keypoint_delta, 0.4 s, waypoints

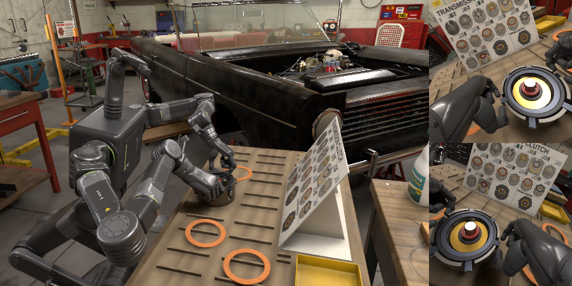R -34 579 891, 10 95 30, 96 0 -29, 11, tips 17 28 107, 17 66 108, 7 43 73, -10 41 66, -21 39 59. L 10 579 1040, -9 95 -29, -96 -1 28, 11, tips 17 -29 106, 18 -66 108, 7 -44 73, -9 -40 65, -22 -39 58. Base. Camera 642, -1 40 92, 100 3 0

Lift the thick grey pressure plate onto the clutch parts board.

R507500499495500502504500499t500499500i500501500m500500501r500500500l500500500 L507500499495501501504501499t500500500i500500500m500500500r500500500l500500501 B496500500
